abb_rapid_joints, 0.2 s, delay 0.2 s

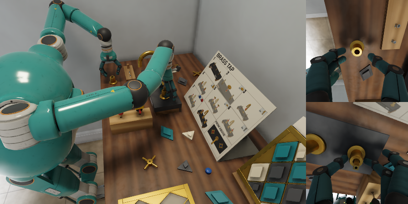R joints 109 13 -64 52 80 -96 132, 556 88 91, 1 0 -100, 31 -95 1, 59, tips 0 -30 145, 12 67 145, -12 24 146. L joints 108 117 -99 140 -87 71 39, 300 371 69, 0 0 -100, 100 -10 0, 53, tips 0 35 145, 12 -34 146, -12 -34 146. Torso joints 424. Base. Camera 350 -657 692, 14 74 -65, 98 -21 -2
T_ROB_R: MoveAbsJ [109.4,13.3,-63.6,52.3,80.3,-96.4,132.5], vmax, fine, tool0;
T_ROB_R: g_MoveTo 58.6;
T_ROB_R: Set_thumb [0.0,-30.2,145.0];
T_ROB_R: Set_index [11.5,67.1,144.5];
T_ROB_R: Set_middle [-11.5,23.9,145.7];
T_ROB_L: MoveAbsJ [108.1,117.5,-99.1,140.5,-86.9,71.2,38.7], vmax, fine, tool0;
T_ROB_L: g_MoveTo 52.5;
T_ROB_L: Set_thumb [0.0,35.2,145.0];
T_ROB_L: Set_index [11.5,-34.4,146.4];
T_ROB_L: Set_middle [-11.5,-34.4,146.4];
Set_torso [424.0];
Set_base [0.0,0.0,0.0];

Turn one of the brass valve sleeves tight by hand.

T_ROB_R: MoveAbsJ [109.4,13.3,-63.5,52.2,80.4,-96.4,132.6], vmax, fine, tool0;
T_ROB_R: g_MoveTo 42.4;
T_ROB_R: Set_thumb [0.0,-30.4,144.9];
T_ROB_R: Set_index [11.5,29.8,146.5];
T_ROB_R: Set_middle [-11.5,29.1,146.7];
T_ROB_L: MoveAbsJ [108.0,117.4,-99.3,140.4,-87.0,71.1,38.6], vmax, fine, tool0;
T_ROB_L: g_MoveTo 52.3;
T_ROB_L: Set_thumb [0.0,35.3,144.9];
T_ROB_L: Set_index [11.5,-33.4,146.4];
T_ROB_L: Set_middle [-11.5,-34.3,146.4];
Set_base [0.2,0.4,0.0];
